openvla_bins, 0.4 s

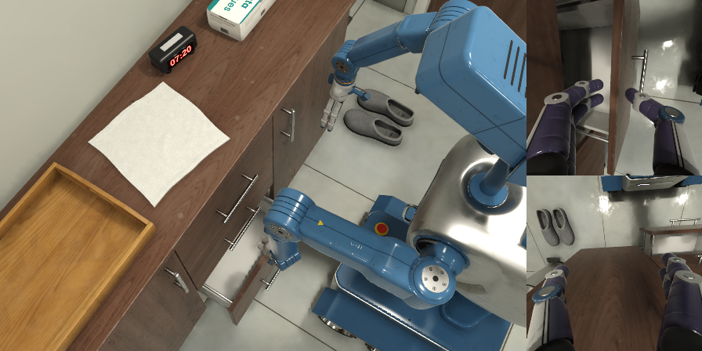R 229 -205 1545, 2 44 90, -54 76 -35, 126, tips 0 -75 146, 12 74 147, -12 74 147. L 26 246 1669, -15 10 98, 80 59 6, 30, tips 0 24 145, 12 -23 147, -12 -23 147. Camera 1955, -2 -44 -90

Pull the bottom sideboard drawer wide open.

128 128 128 128 128 128 255 128 128 128 128 128 128 128 128 128 127 129 133 128 128 128 79 128 133 128 128 124 128 128 123 128
